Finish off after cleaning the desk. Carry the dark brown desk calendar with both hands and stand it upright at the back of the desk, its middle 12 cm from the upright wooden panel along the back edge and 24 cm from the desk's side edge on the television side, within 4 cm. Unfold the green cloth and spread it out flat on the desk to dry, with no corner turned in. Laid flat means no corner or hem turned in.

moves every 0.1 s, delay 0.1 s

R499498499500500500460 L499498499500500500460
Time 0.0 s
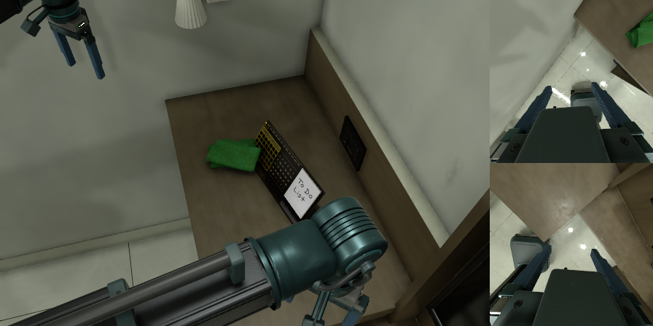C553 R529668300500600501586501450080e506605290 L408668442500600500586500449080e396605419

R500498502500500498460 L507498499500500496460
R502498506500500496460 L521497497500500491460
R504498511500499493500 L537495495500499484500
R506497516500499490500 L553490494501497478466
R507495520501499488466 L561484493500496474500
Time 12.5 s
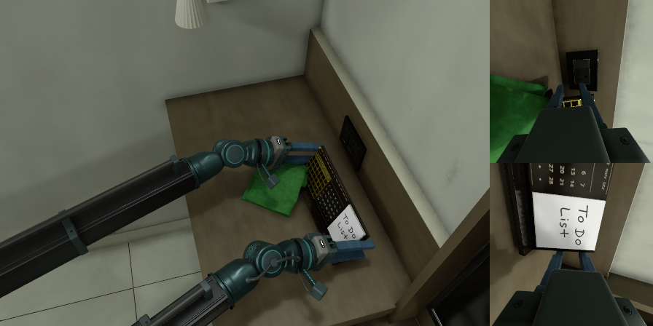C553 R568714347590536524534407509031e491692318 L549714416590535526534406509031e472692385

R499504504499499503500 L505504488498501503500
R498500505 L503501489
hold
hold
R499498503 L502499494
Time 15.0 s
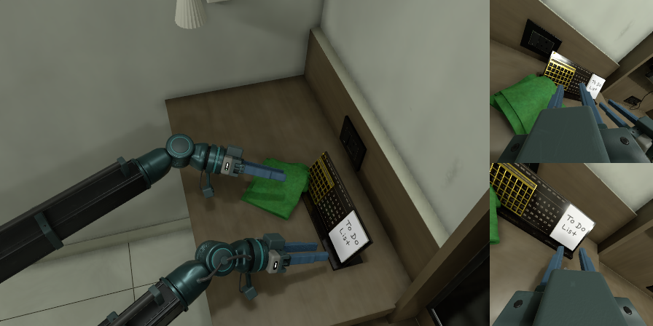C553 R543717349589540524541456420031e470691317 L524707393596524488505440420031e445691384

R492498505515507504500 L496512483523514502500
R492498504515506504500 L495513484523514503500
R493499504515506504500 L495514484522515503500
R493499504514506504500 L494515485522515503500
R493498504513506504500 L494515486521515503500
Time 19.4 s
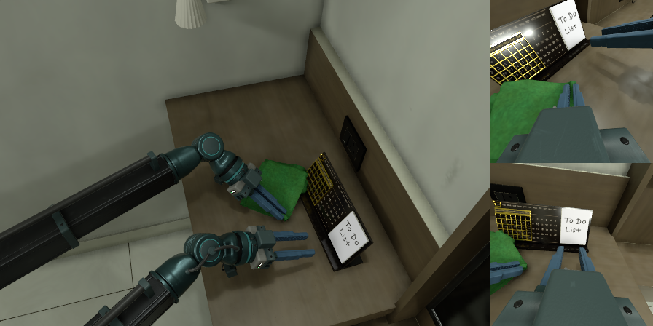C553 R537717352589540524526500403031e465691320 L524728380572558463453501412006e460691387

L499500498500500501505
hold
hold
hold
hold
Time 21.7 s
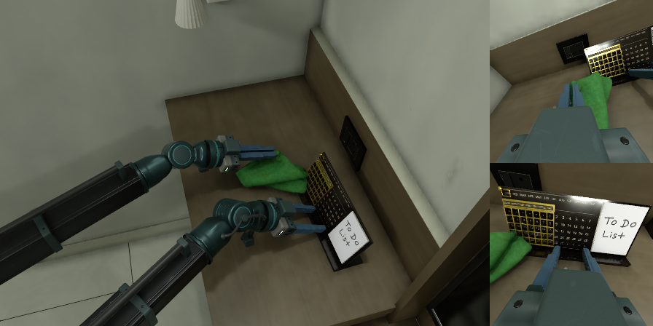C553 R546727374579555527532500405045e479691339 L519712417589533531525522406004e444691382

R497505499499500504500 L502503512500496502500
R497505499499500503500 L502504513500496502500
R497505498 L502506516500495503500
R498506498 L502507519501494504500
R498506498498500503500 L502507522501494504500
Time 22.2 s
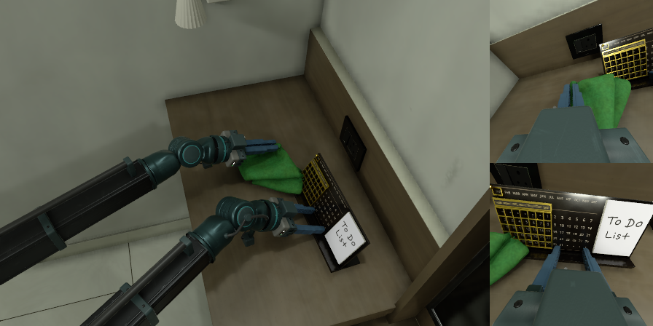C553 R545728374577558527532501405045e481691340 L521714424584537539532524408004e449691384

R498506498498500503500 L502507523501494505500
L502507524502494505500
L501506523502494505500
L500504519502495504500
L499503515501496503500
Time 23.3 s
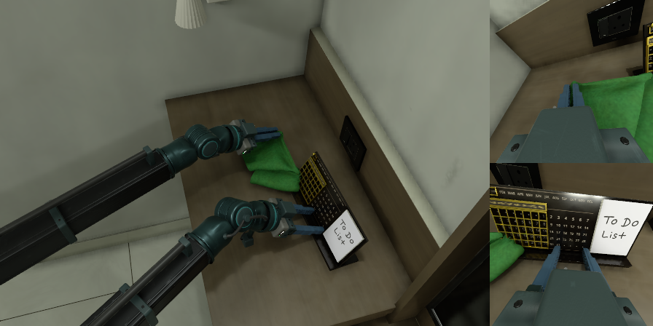C553 R545728374577558527533500405045e480691340 L523719439574544551541530414005e457691391

hold
L497499505
hold
L498500505
hold
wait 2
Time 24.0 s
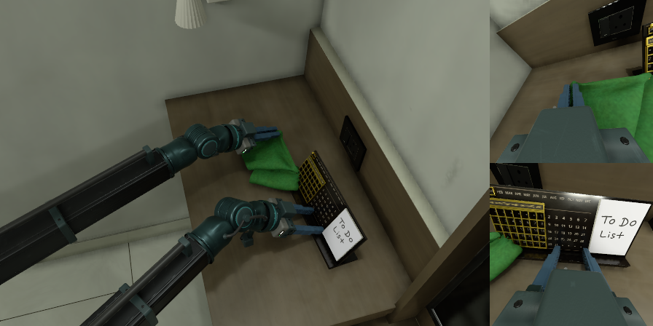C553 R545728374577558527533500405045e480691340 L522719439574544551541530414005e457691391

hold
hold
R500506499
hold
hold
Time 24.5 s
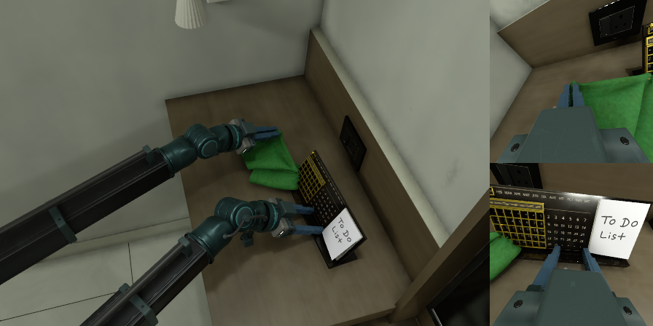C553 R545728374577558527533500406045e480691340 L522719440574544551541531414005e457691392

hold
hold
hold
hold
hold
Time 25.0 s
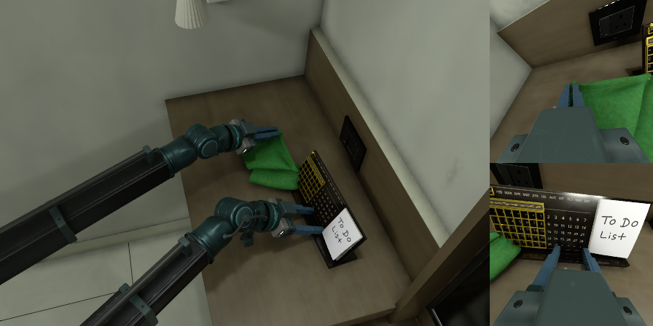C553 R545728374577558527533500406045e480691340 L522719440574544551541531414005e457691391

hold
hold
hold
hold
hold
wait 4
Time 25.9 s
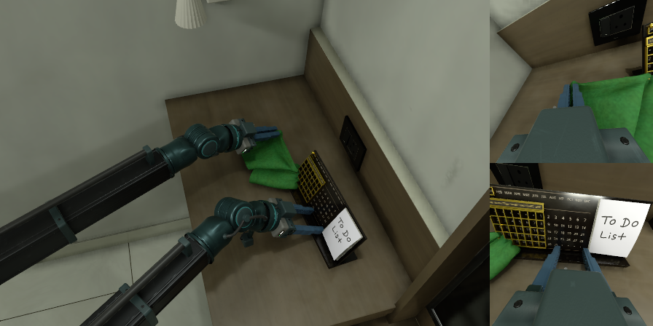C553 R545728374577558527533500406045e480691340 L522719440574544551541531414005e457691391

hold
hold
hold
hold
hold
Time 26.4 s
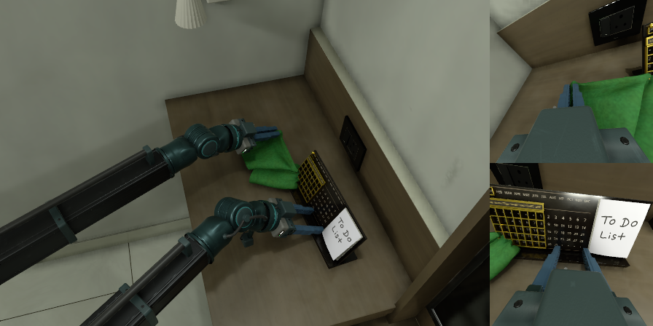C553 R545728374577558527533500406045e480691340 L522719440574544551541531414005e457691391

hold
hold
hold
hold
hold
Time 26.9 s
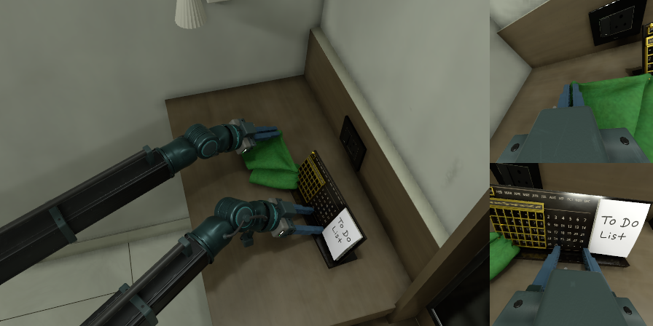C553 R545728374577558527533500406045e480691340 L522719440574544551541531414005e457691391

hold
hold
hold
hold
hold
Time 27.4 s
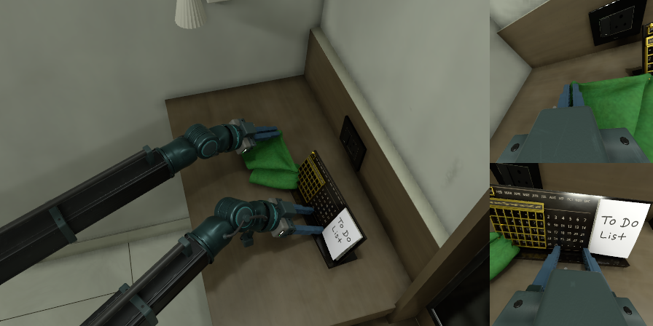C553 R545728374577558527533500406045e480691340 L522719440574544551541531414005e457691391

hold
hold
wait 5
R500508499498501504500
R500511499498501506500 L498499501
R500513499497500507500 L494498498500500498500
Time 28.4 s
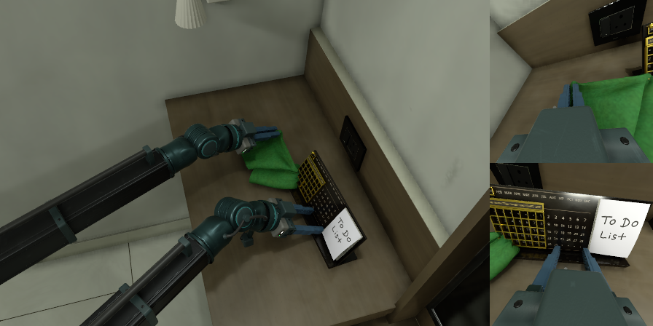C553 R545728374576559527533500405045e480691340 L522719440574544551541531414005e457691392

R500515499497501507500 L490498494499501497500
R502502501500500500500 L504504503500500501500
hold
hold
R500502499
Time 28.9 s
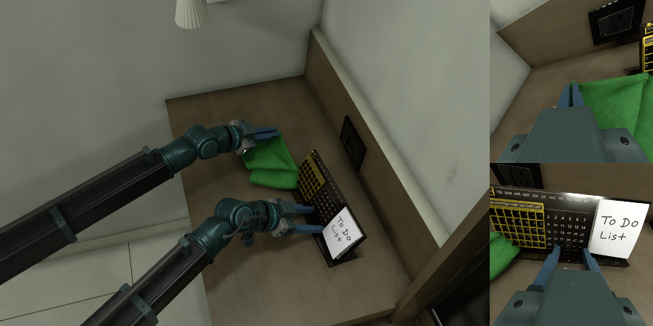C553 R545728374577557528533501406044e480692339 L522719440574544551541530414005e457692391

hold
L499498500
hold
hold
hold
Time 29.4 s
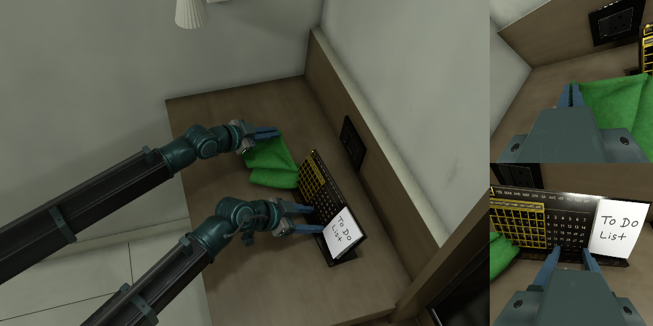C553 R545728374577558527533501406044e480691340 L522719439574544551541530414005e457691391

hold
hold
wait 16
R500502500499500502500 L497498498
R499501501499499501500 L494497495500500500500
R498500503499498501500 L491497490499501498500
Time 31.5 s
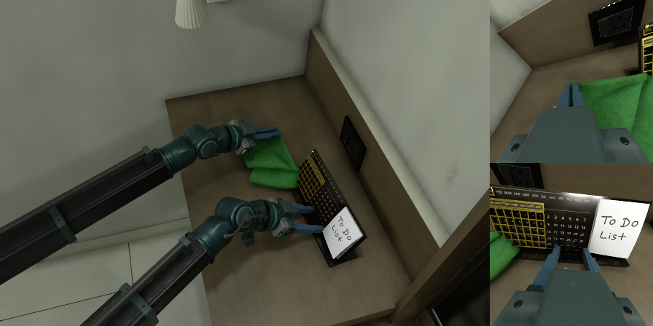C553 R545728375577558528533501406045e480691340 L522719439574543551541530414005e456691391

R497499505499498500500 L488495486498502497500
R496499506500498500500 L482494481497503495500
R496499506 L478492477496505494500
R497499505499499500500 L478491474495506493500
R497500504 L478492472494507493505
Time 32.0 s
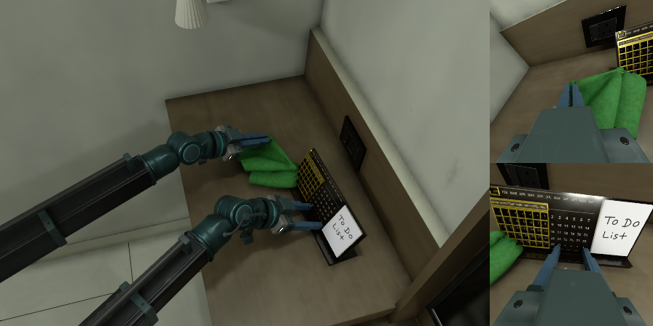C553 R544728377576558530536501407045e480691341 L514717431579540546539523411004e445691386

R498501502499500501500 L480494470493507494500
R498502501499500502500 L483496468492507496500
R498504501499500503500 L488498467492508497500
R499506501498499504500 L491499468493508498500
R499507500498499504500 L492500471494507499500
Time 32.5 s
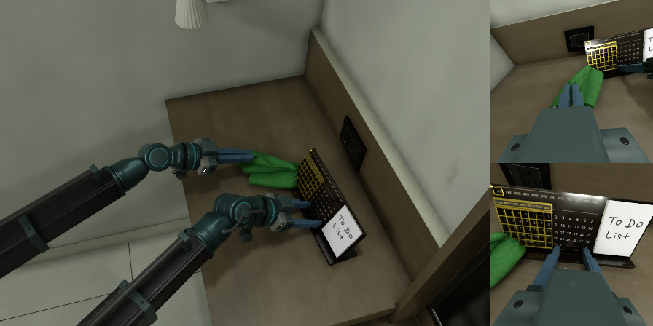C553 R543728378576558529536501407045e480691342 L504714414588537530529508405004e431691378

R499508500497500504500 L493501476496505499500
L492500484497503499500
R499509500 L491499493
L489499498500501500500
L488499499500501500500
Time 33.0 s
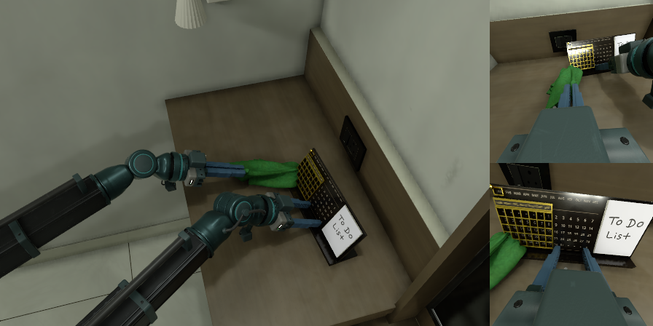C553 R543728378576559529536500407045e480691343 L500714403591536520521501402004e425691373

L490500500
L492500500
L494501501
hold
hold
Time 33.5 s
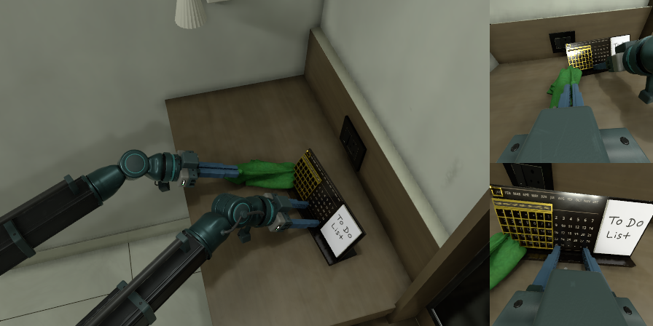C553 R542728378575559530537500407045e479691342 L496713402592535519520500402004e421691373

hold
L494501501500500501500
L492501501
R505509501 L490500501500499500500
R506509501 L488500500
R507509501498502504500 L489501500500500500505
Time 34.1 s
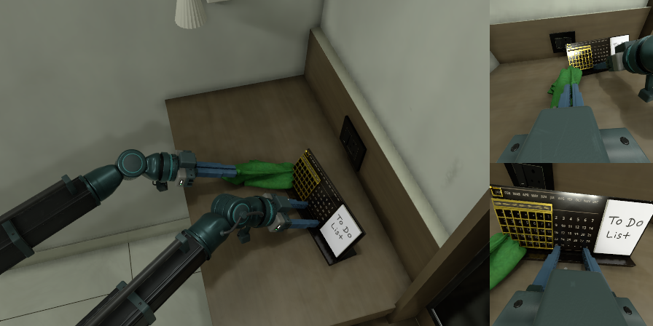C553 R542728378575559531538500407044e479691341 L495713402592534519520500402004e420691373

L492501501500500501505
L498501501500500500490
hold
hold
hold
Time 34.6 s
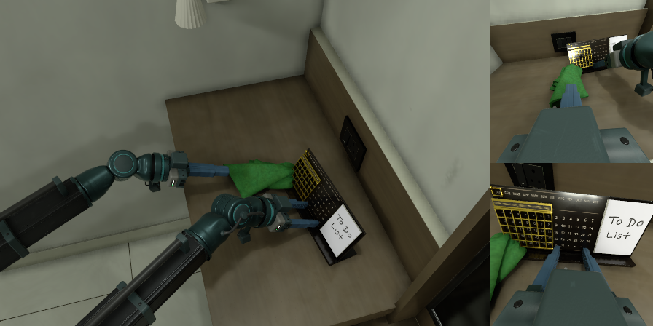C553 R542728378575559531538500408044e479691341 L491712401592534519520501402000e416691372

L502502501
hold
hold
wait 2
L504502502
hold
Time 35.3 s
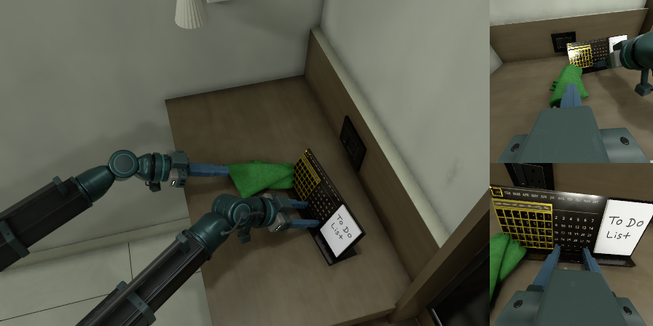C553 R542728378575559531538500408045e479691341 L491712401592534519520501402000e416691372

hold
hold
L502502501500500501540
L502502501500500501540
L502501501499500501540
L502501501499500500540
